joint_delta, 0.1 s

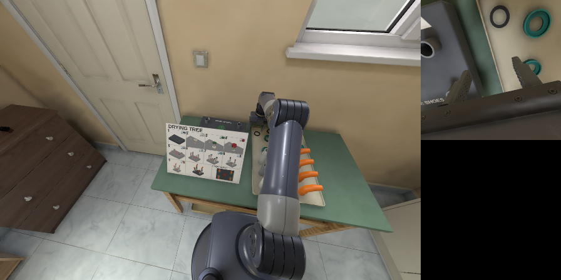R joints 1 65 45 0 70 -2, 683 -15 119, 0 0 -100, 1 -100 0, 72. Torso joints 508. Base. Head 10 51. Camera 17 166 769, 63 11 -77, 17 -99 0

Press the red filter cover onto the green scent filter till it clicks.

R548511496498493452500 B500500500
